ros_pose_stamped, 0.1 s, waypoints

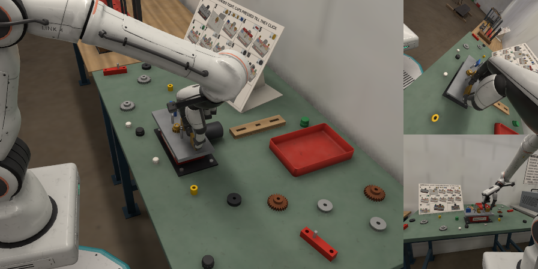R 511 91 104, 2 1 -100, -19 98 0, 19, tips 21 40 176, 21 95 177, 10 64 89, -15 61 79, -31 59 72. Base. Camera 358 -676 755, 17 75 -64, 98 -22 0
pose: {position: {x: 0.5106, y: 0.0909, z: 0.1044}, orientation: {x: -0.096, y: 0.995, z: 0.003, w: 0.011}}
gripper: {position: 0.0185}
thumb: {thumb_x: 0.0213, thumb_y: 0.0400, thumb_z: 0.1764}
index: {index_x: 0.0211, index_y: 0.0952, index_z: 0.1774}
middle: {middle_x: 0.0095, middle_y: 0.0644, middle_z: 0.0893}
ring: {ring_x: -0.0147, ring_y: 0.0613, ring_z: 0.0793}
little: {little_x: -0.0312, little_y: 0.0594, little_z: 0.0721}
base: {forward: 0.0000, left: 0.0000, turn_left: 0.000}

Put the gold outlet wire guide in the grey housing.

pose: {position: {x: 0.5107, y: 0.0908, z: 0.1025}, orientation: {x: -0.096, y: 0.995, z: 0.003, w: 0.011}}
gripper: {position: 0.0038}
thumb: {thumb_x: 0.0213, thumb_y: 0.0490, thumb_z: 0.1744}
index: {index_x: 0.0221, index_y: 0.0872, index_z: 0.1754}
middle: {middle_x: 0.0095, middle_y: 0.0645, middle_z: 0.0893}
ring: {ring_x: -0.0150, ring_y: 0.0618, ring_z: 0.0789}
little: {little_x: -0.0300, little_y: 0.0584, little_z: 0.0727}
base: {forward: -0.0002, left: 0.0006, turn_left: 0.000}
